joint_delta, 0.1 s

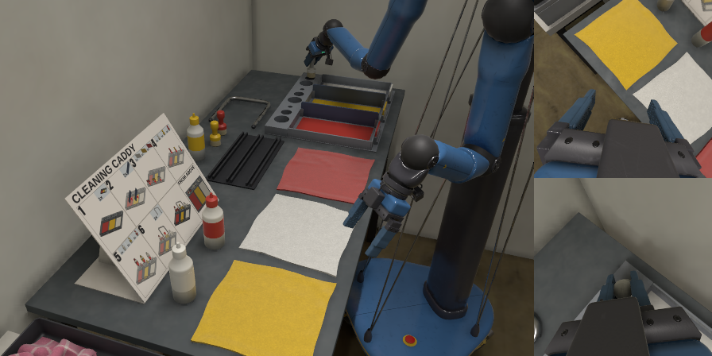R joints 80 19 82 6 -64 -10, 205 -813 924, 20 -58 -79, -94 -33 0, 27. L joints 30 -11 132 11 -92 -18, 417 360 979, 50 7 -86, 14 -99 0, 94. Torso joints 740. Base. Camera 789 1154 1708, -16 -81 -56, -98 20 0

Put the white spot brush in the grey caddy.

R498501495499504502473 B500500500
